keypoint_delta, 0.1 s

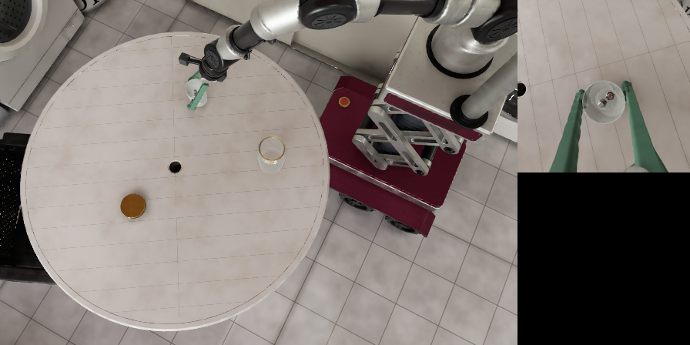R -207 1155 555, -44 90 1, -1 -1 100, 69. Camera 1931, -1 97 26, 100 1 0

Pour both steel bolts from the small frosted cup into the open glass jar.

R504476499501499514499500481
